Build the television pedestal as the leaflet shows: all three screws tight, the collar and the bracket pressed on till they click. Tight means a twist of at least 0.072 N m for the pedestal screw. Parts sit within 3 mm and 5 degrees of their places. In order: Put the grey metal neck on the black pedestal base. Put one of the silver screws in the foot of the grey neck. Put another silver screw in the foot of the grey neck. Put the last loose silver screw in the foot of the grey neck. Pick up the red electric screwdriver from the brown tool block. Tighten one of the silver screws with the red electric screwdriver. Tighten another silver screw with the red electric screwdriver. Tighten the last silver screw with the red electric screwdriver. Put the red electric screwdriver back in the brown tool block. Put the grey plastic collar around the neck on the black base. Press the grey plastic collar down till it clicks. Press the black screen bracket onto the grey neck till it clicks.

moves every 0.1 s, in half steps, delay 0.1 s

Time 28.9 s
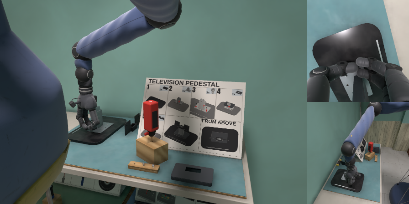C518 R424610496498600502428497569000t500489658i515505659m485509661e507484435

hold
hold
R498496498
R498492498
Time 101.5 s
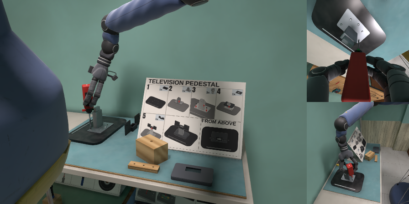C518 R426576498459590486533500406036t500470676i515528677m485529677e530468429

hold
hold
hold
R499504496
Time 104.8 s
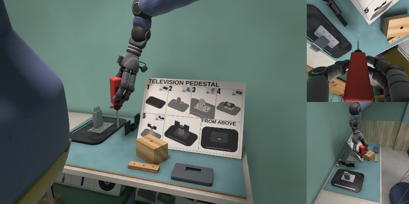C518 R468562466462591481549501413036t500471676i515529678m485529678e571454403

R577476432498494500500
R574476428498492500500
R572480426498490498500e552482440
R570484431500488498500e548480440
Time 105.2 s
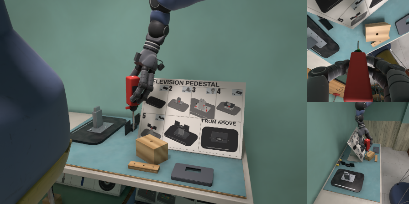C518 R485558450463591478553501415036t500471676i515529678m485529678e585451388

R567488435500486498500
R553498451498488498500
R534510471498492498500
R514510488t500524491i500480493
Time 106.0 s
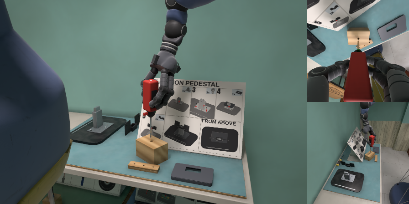C518 R497560439466591475560501420036t500471676i515529678m485529678e593450379

hold
R496502503500496498500
R495506507500494498500
R495510509499494496500
R497510507499496496500
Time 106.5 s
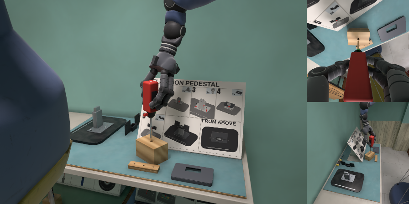C518 R497561440468591474562500422036t500471676i515529678m485529678e590450382

R499512504
R500516500
R500528498
R500542500e493522509
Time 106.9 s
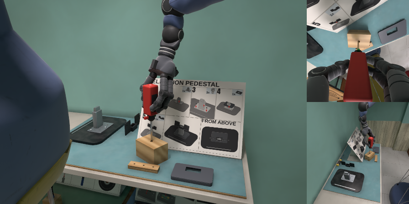C518 R498566441469591473563499423036t500471676i515529678m485529678e589453384

R498550500e492522511
R496548499
R496534499
R498522498
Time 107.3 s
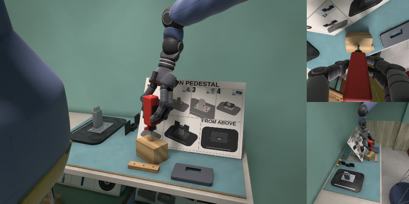C518 R497577442469591473563498423036t500471676i515529678m485529678e588457386

R498508498
hold
hold
R498498498t500512497i500490497m500490498
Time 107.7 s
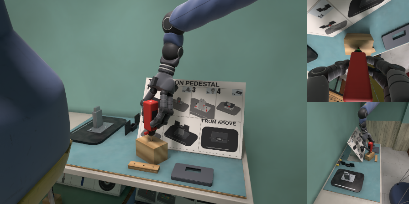C518 R497579442469591473563499423036t500471676i515529678m485529678e588458386

Rt500501500i500499500m500499500
R498500500t500498500i500501500m500501500
Rt500497500i500503500m500503500
R498500498t500497500i500503500m500503500
R502498500t500492500i500508500m500507500
R516488514t500484500i500516499m500517499
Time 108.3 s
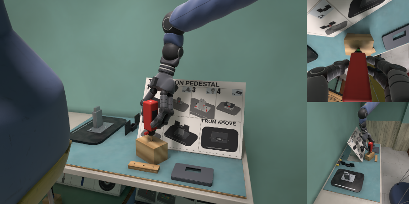C518 R498579442469591473563499423044t500467676i515532678m485533678e588458386

R534480523t500477500i500522499m500524499
R551484515503512495500t500479500i500521500m500521500
R562500493506526489500m500512500
R556522459508540485500
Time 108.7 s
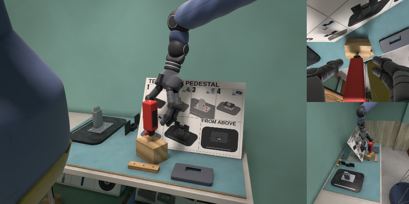C518 R507577445470592477558499419090t500443676i515555678m485556678e593457379

R546540432509550480500i500502500e559522412
R543548423509556478500
R545548420509558476500
R542550419504556475500
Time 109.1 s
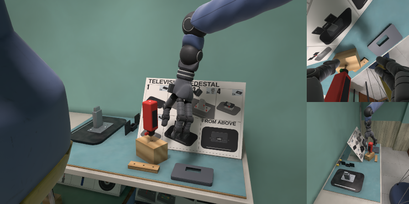C518 R518587432478597493524498403096t500440676i515558678m485558678e604463361

R544554415500556476500
R542550419498554476500e517520463
R538546428497548478500
R523540450498534484500
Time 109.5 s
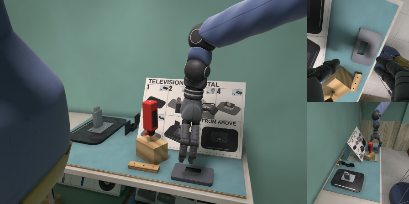C518 R528598415494600499482498402096t500440676i515558678m485558678e608467352

R510534472497520490500
R502518490
R500506498
hold
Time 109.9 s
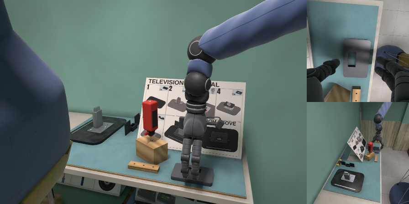C518 R531605410499600498469498405096t500440676i515558678m485558678e608470353

hold
hold
R498512502
R497528507
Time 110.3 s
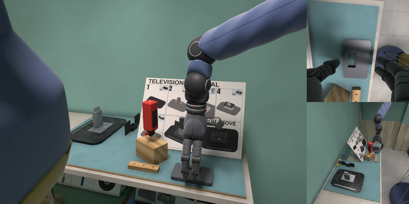C518 R531606410499600498469498405096t500440676i515558678m485558678e608471354

R497534505
R496528501502500500500
R497516496
hold
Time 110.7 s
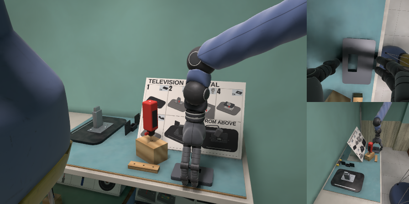C518 R531612411499600498469498405096t500440676i515558678m485558678e607474355

hold
R498500500t500505500i500496500m500496500
Rt500513500i500489500m500488500
R498500500i500489500m500488500
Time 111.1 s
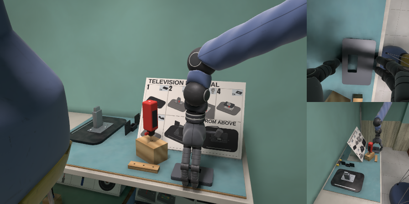C518 R531612411499600499469499405092t500442676i515556678m485556678e607474355

Rt500511500i500500499m500499500
Rt500500501i500498499m500501500
Rt500503500i500495500m500498500
R498496498t500506500i500492500m500492500e498496502
R498490498e500494500
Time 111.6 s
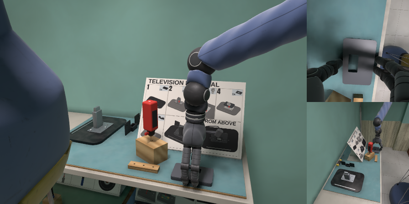C518 R531612411500600499469499405082t500448677i515553678m485552678e607473355

R498482498t500510499i500491499m500490499e503490495
R499476496t500511499m500490499
R498472498i500492500
R496472501
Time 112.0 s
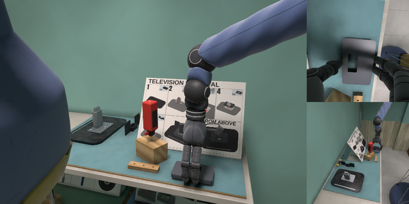C518 R531609411499600499469498405080t500448677i515551678m485550678e607471354

R498482500
hold
hold
hold
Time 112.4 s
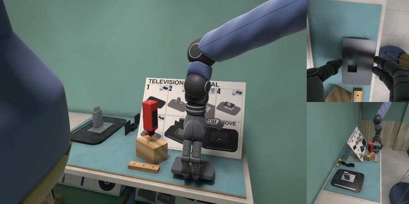C518 R531606411499600498469498405080t500448677i515551678m485550678e607470354

R472486488500486500500
R446472478500470498500
R422462477500460498500
R404456482500456500500e469482563
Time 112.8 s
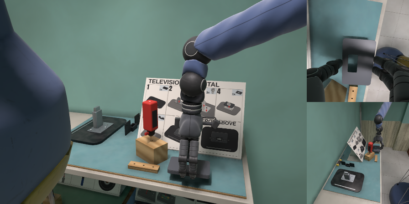C518 R524603408500600498483498401080t500448677i515551678m485550678e605469360

R395456488500462500500e457480579
R392458494500470498500e445484593
R392462506498478500500e438488596
R389466517498486500500
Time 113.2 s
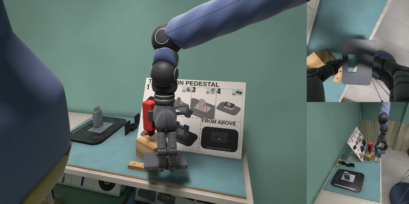C518 R502594406501600499510499401080t500448677i515551678m485550678e592465381

R391470527
R396470536500500500500e422486587
R404468545e425478576
R407468555500496502500e423478568
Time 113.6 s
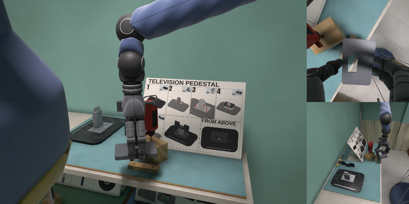C518 R479588414501600498514498401080t500448677i515551678m485550678e574461401

R415472564500488502500e421464563
R425478576500482500500e418450559
R436482585500476500500e426460548
R443478592502472502500e441474535
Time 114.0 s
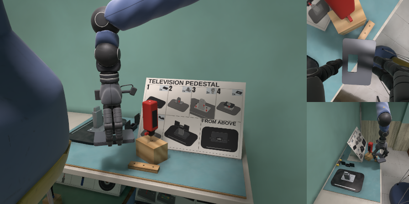C518 R462583429502600498524498403080t500448677i515551678m485550678e555452415

R456482594502466502500e452486528
R461482601502462500500e452484528
R463482603502462500500e444484529
R463480603502462500500e445484526
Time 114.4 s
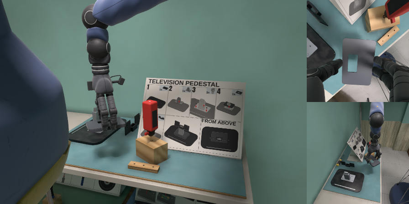C518 R453579450502600498548498412080t500448677i515551678m485550678e542448422

R465480602502462502500e443488525
R467480604502462502500e443484523
R468484606502462500500
R468486606504462499500
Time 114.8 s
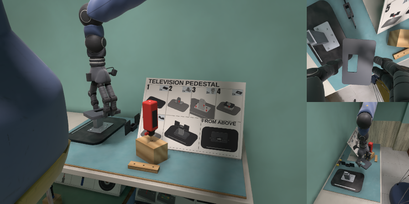C518 R445576474501600498571498430080t500448677i515551678m485550678e528444428

R463488605504462499500
R463488601504462499500e423512526
R466494596504464499500
R474506585502470500500
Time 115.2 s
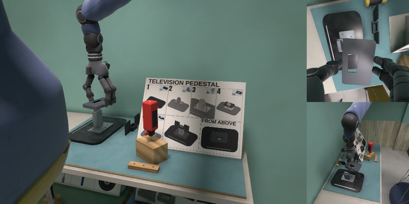C518 R438574497502600499588498453080t500448677i515551678m485550678e511445433

R482522555502480500500
R489536524
R497528505504498501500
R499512496
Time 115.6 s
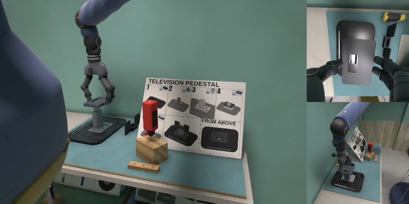C518 R435579507502600500594498465080t500448677i515551678m485550678e504449435

R499502494502500500500
hold
hold
hold
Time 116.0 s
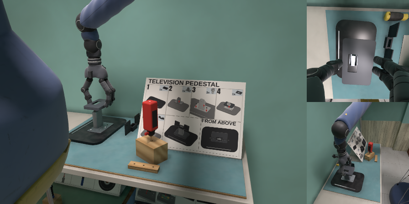C518 R435580507501600501594499465080t500448677i515551678m485550678e504449435

hold
hold
hold
R499510496
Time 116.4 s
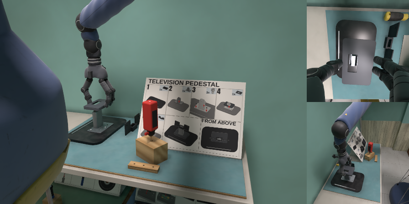C518 R435580507501600501594499465080t500448677i515551678m485550678e504449435

R499522496
R499530496
R500530498
R499522496
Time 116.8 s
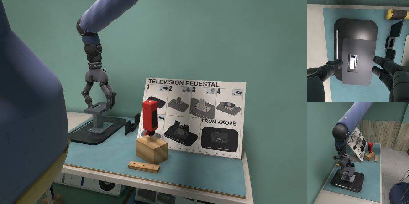C518 R435587507501600501594499465080t500448677i515551678m485550678e504454436

R497508496502500502500
R498500498
hold
hold
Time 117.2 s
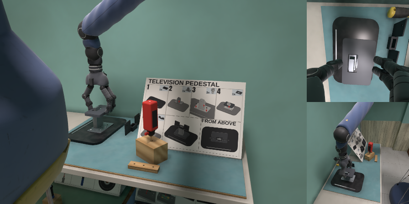C518 R435588507501600501594500465080t500448677i515551678m485550678e505455436

hold
R494498499500500498500
hold
R493500497
R497502496
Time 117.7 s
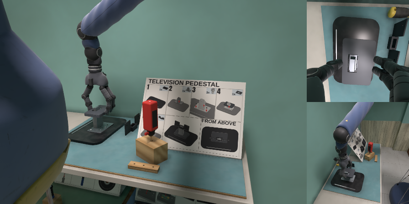C518 R435589507501600501594499465080t500448677i515551678m485550678e504455436

R498504498
R498504500
R498504498
hold
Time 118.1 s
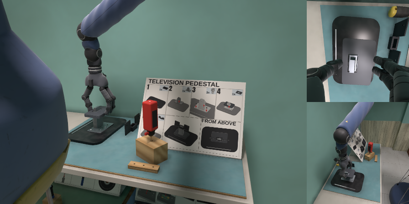C518 R435590507501600501594499465080t500448677i515551678m485550678e503456436

hold
hold
R497518496
R499540494
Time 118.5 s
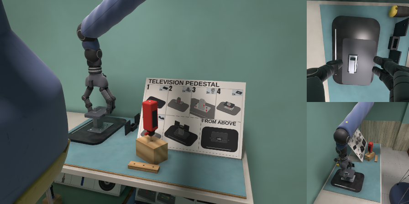C518 R435592507501600501594499465080t500448677i515551678m485550678e503457436

R499556496
R498556498
R499550496500500500500
R499538496
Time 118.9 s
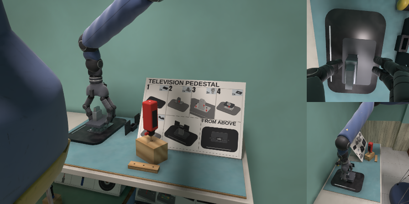C518 R435604507501600501594499465080t500448677i515551678m485550678e501465437

R500528498
R498518498
R498508498
hold
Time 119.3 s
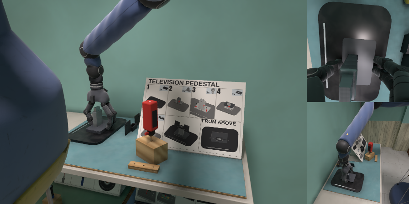C518 R435609507501600501594499465079t500448677i515550678m485550678e500469437

hold
R497496496t500509499i500495499m500493500
Rt500503500i500498500m500498500
R498496498t500499500i500501500m500501500
R498494498t500498500i500502500m500502500
R496484499t500497500i500503500m500503500
R496476501t500496500i500504500m500504500
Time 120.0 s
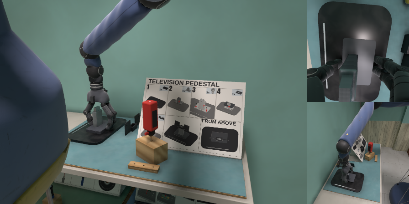C518 R435608506501600501594499465083t500446677i515552678m485552678e500468437

R496474501t500494500i500505500m500506500
R498476500t500496500
R498484500m500503500
hold
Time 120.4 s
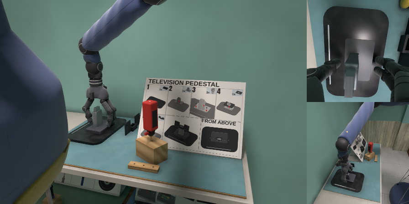C518 R434603507501600501594499465093t500441677i515557678m485557678e501465437

hold
hold
R492498501498500502500t500505500i500496500m500496500
R486498504498502502500t500513500i500488500m500488500
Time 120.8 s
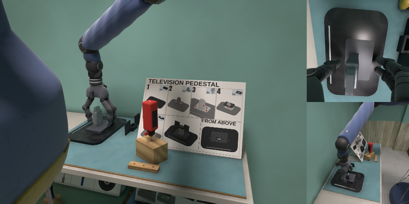C518 R434603507500600500594500465093t500442677i515557678m485557678e501465437

R488500504t500512500i500488500m500488500
Rt500511500i500488500m500488500
R497500496t500511500i500488500m500488500
R497500496t500512500i500488500m500488500
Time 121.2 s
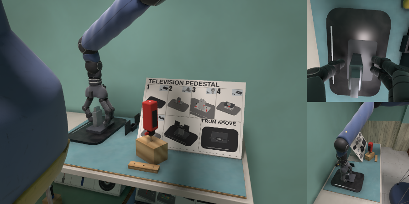C518 R433604508500600500593500464064t500456677i515543678m485543678e499466437

R497502496t500512500i500488500m500488500
R498502498t500503500i500498500m500498500
R498506498t500511497i500491498m500492498
R497508496t500501500i500499500m500499500
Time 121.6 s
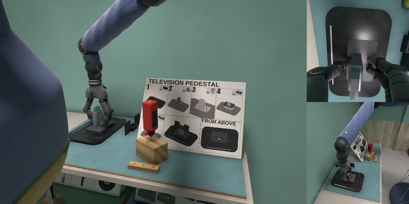C518 R433605508500600500593500464045t500467676i515533678m485534678e499467437

R499510496t500510497i500492498m500492498
R500508498t500516495i500487497m500487497
R498510498t500522493i500483496m500483496
R500506498t500516495i500490498m500491498
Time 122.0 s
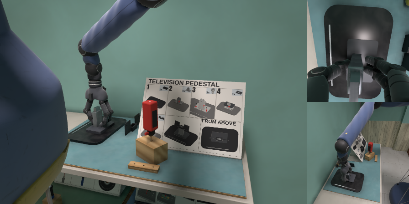C518 R432606508500600500593500464025t500474675i515521675m485521675e498468437

R505498495t500509498i500500501m500500501
R505492495t500505499i500503502m500504502
R503486495t500502500i500506502m500506502
R503482495t500501500i500506502m500507502
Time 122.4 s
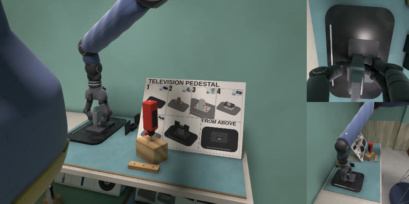C518 R432606508500600500593500464027t500473676i515523676m485523676e499468437

R501486496t500496501i500506502m500506502
Rt500495501
hold
hold
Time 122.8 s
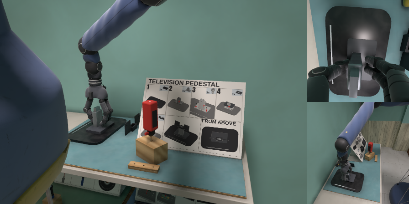C518 R433604507500600500593500464037t500469677i515528678m485529678e500467437

Rt500501500i500501500
R498496498t500501500
R501494496t500493500i500509500m500509500
R509490493502498498500t500484500i500517500m500517500
R511490492t500476500i500524500m500524500
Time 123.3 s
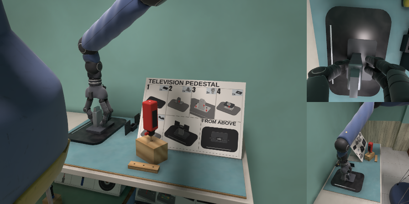C518 R433604507500600500593500464044t500466677i515532678m485533678e501466437

Rt500478500i500522500m500522500
R500502498
R498506498
R498510498
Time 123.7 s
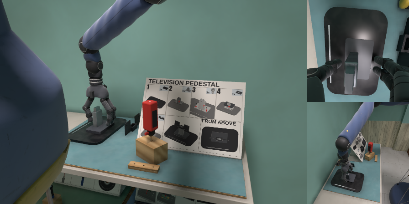C518 R434604507501600501594499465091t500442677i515556679m485556678e501466437

R498514498
R498516498
R498516500
R498510500
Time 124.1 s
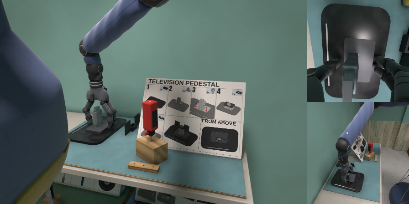C518 R434607507501600501594499465094t500441677i515557678m485557678e500469437

hold
hold
hold
R498498498t500509500i500492500m500492500
R498500498t500512500i500489500m500489500
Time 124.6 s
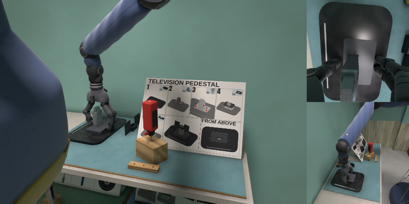C518 R434609507501600501594499465093t500441677i515557678m485557678e500469437

Rt500511500i500489500m500489500
Rt500499500i500500499m500501500
Rt500501499i500498499m500499499
Rt500506499i500495499m500496499
Rt500507499m500494499
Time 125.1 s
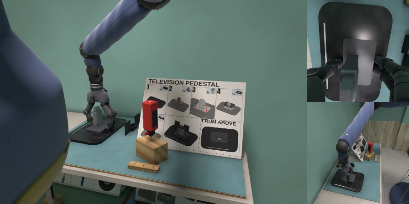C518 R435609507501600501594499465081t500449676i515552678m485552678e500469437

R498494498t500510500i500490500m500490500
Ri500489500
R498492498t500510499
hold
hold
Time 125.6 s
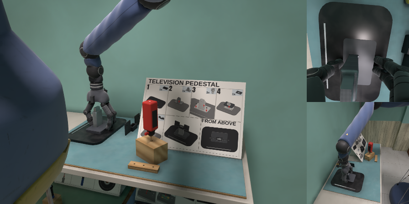C518 R435608507501600501594500465079t500450677i515552678m485551678e500469437

R498498498t500507499i500492499m500493499
R500500498t500502500i500497500m500498500
Rt500499500i500501500m500501500
R500494498t500498500i500502500m500502500
R500476498t500497500i500504500m500504500
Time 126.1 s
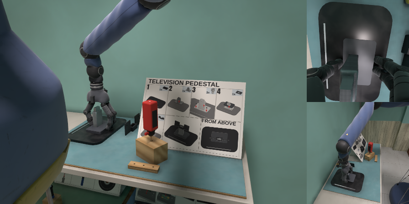C518 R435609507501600501594500465082t500448677i515553678m485552678e500469437

R500456498t500496500i500505500m500505500
R495438497t500494500i500504500
R493428495t500495500e502454500
R497418494
